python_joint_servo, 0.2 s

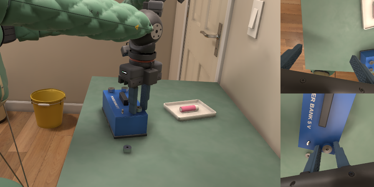R joints -51 134 54 107 114 -78 -91, 746 -260 83, -1 0 -100, 64 77 0, 29. L joints 94 32 -66 99 -83 115 -111, 751 95 208, 0 0 -100, 0 -100 0, 110. Torso joints 455. Camera 811 -984 416, -8 92 -38, 99 11 7
right.servo_j([-0.884, 2.339, 0.939, 1.862, 1.986, -1.354, -1.587])
right.gripper.move(0.029)
left.servo_j([1.642, 0.560, -1.147, 1.720, -1.440, 2.014, -1.941])
left.gripper.move(0.110)
torso.move(0.455)

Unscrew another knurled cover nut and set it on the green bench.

right.servo_j([-0.835, 2.364, 0.871, 1.867, 2.014, -1.309, -1.139])
